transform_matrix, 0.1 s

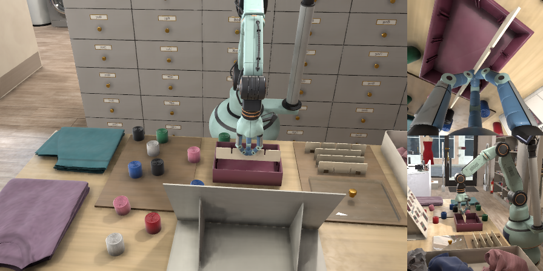R 373 16 100, -9 0 -100, 100 1 -9, 0, tips 0 -5 145, 5 3 144, -4 2 145. Base. Camera 1454 -8 822, -85 -10 -52, -11 99 -1
matrix: -0.013 0.996 -0.089 0.373 1.000 0.013 -0.001 0.016 0.000 -0.089 -0.996 0.100; gripper: 0.000; thumb: 0.000 -0.005 0.145; index: 0.005 0.003 0.144; middle: -0.004 0.002 0.145
base: 0.000 0.000 0.000

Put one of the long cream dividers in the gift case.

matrix: -0.014 0.993 -0.120 0.373 1.000 0.014 0.001 0.016 0.003 -0.120 -0.993 0.099; gripper: 0.035; thumb: 0.000 0.020 0.127; index: -0.023 -0.013 0.118; middle: 0.025 -0.015 0.116
